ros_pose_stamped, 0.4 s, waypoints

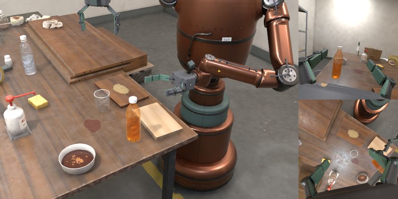R 424 -489 337, 0 0 -100, 0 100 0, 138. L 572 -213 188, 71 -69 12, -69 -72 -10, 138. Camera 1652 -14 857, -81 -17 -56, -21 98 2
right_pose: {position: {x: 0.4240, y: -0.4887, z: 0.3367}, orientation: {x: 0.000, y: -1.000, z: 0.000, w: 0.000}}
right_gripper: {position: 0.1380}
left_pose: {position: {x: 0.5722, y: -0.2130, z: 0.1881}, orientation: {x: 0.600, y: -0.279, z: 0.707, w: 0.249}}
left_gripper: {position: 0.1380}

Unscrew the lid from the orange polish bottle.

right_pose: {position: {x: 0.4240, y: -0.4887, z: 0.3363}, orientation: {x: 0.000, y: -1.000, z: 0.000, w: 0.000}}
left_pose: {position: {x: 0.5690, y: -0.1772, z: 0.1394}, orientation: {x: 0.675, y: -0.213, z: 0.674, w: 0.213}}
